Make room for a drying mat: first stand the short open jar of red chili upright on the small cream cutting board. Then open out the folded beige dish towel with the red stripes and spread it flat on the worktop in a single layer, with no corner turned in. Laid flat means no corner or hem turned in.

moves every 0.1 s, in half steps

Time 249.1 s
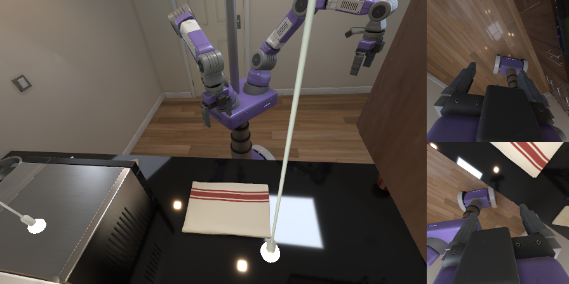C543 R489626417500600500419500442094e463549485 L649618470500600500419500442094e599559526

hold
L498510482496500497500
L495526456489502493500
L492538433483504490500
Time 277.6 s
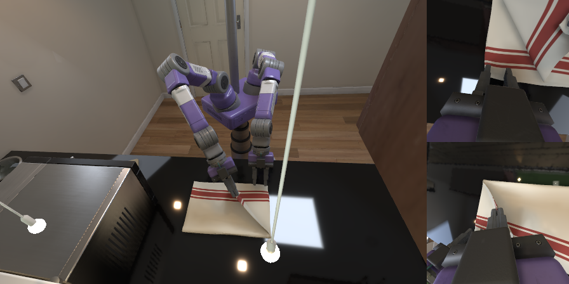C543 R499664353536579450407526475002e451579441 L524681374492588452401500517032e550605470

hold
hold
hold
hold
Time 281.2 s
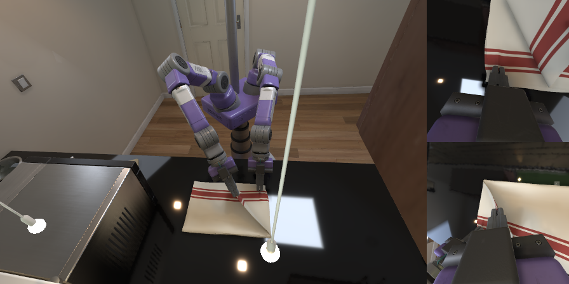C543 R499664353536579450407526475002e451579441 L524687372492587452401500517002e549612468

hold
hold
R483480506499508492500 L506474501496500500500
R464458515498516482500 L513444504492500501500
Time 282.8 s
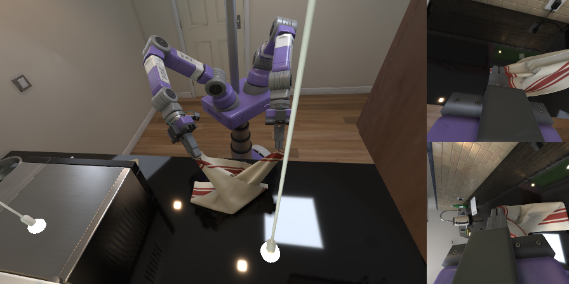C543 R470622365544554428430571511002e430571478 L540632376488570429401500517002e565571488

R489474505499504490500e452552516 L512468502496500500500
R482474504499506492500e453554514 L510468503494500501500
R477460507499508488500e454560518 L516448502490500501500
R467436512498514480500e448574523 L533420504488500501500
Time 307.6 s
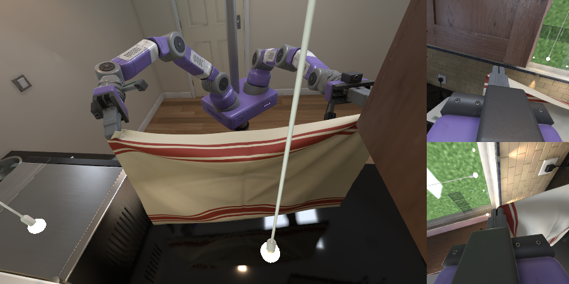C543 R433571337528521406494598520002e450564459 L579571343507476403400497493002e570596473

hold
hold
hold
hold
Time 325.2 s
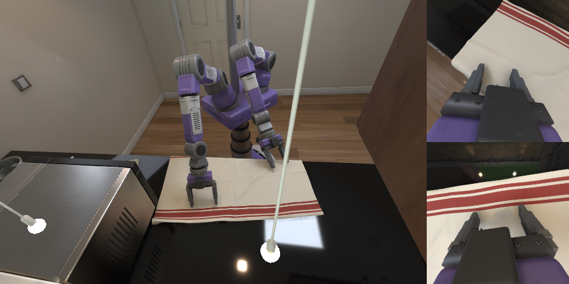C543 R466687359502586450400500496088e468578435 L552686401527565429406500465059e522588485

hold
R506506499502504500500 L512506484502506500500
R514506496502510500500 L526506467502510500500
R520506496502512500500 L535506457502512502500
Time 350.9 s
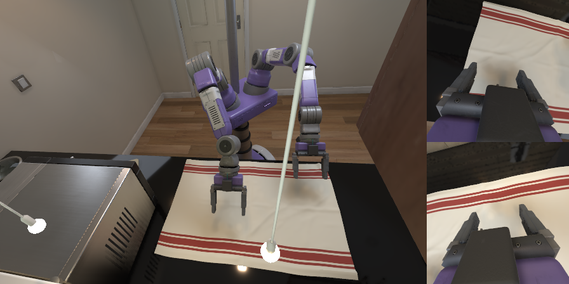C543 R490666340490578438401500516091e479578433 L569666368492574433401500513090e579596476

R453472589516500498500 L507472541510502499500
R453472589516500498500 L505470542510502499500
R453470589514500498500 L505472542510500499500
R453470589514500498500 L505470542510502499500
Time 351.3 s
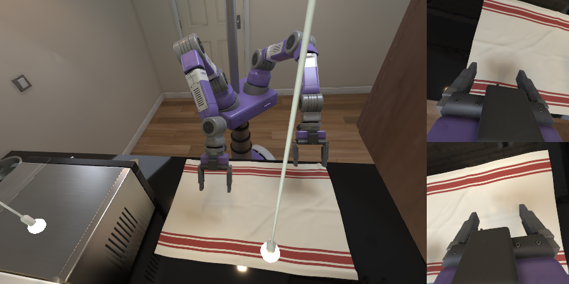C543 R479659360491584446401500516091e469565446 L570659377492579439401500514090e582586481

R452470587516500498500 L505470542510502499500
R454472586516500498500 L507470541510502499503
R455472588514500498500 L507472541510502499500
R453470589514500498500 L507472541510502499500
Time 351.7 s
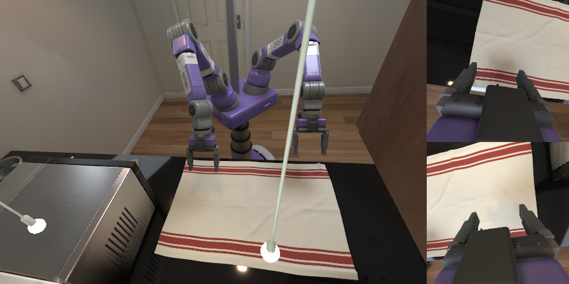C543 R469653379492589455401500516091e464556462 L572653386492583445401500516090e584578488

R452470587516500498500 L507470541510502499500
R458472580514500496503 L507472537510502499504
R462476569512500497500 L504478532508500499500
R474484548508500499500 L503486522506500499500
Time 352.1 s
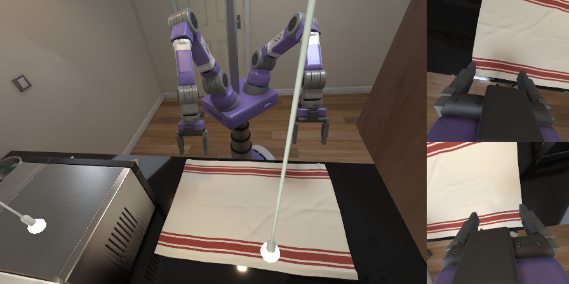C543 R460647395494593463401500517092e464550477 L573647394492586450401500516094e585572493

R488494520
R498500502 L502500500
R500500498502500500500
hold
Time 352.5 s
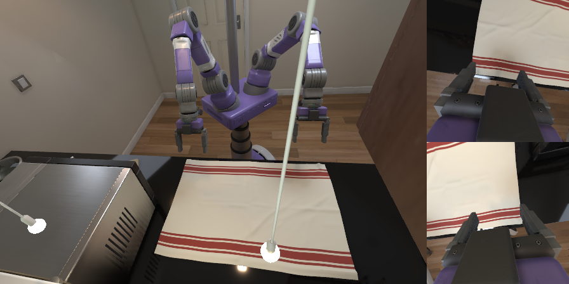C543 R460647397494593465401500517094e464550479 L573647395492587451401500517094e585572494

R500500500
hold
hold
hold
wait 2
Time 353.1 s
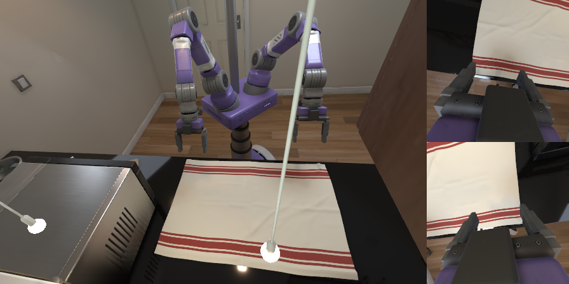C543 R460647397494593465401500516094e464550479 L573647395492587451401500517094e585572494

hold
hold
hold
hold
hold
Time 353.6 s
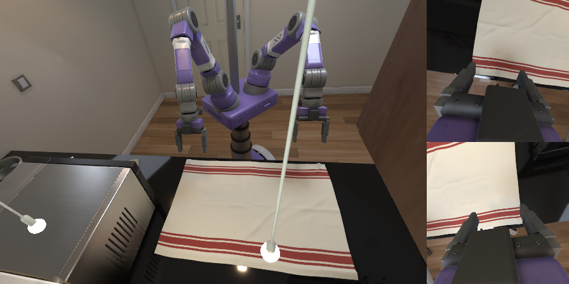C543 R460647397494593465401500516094e464550479 L573647395492587451401500517094e585572494

hold
hold
hold
hold
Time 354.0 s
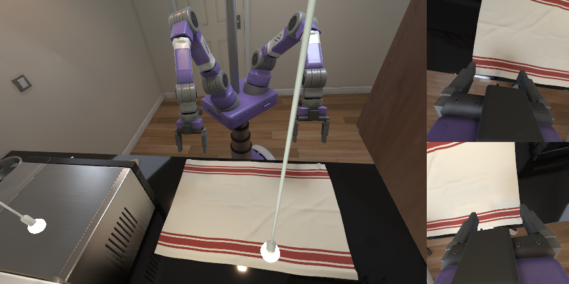C543 R460647397494593465401500516094e464550479 L573647395492587451401500517094e585572494

done
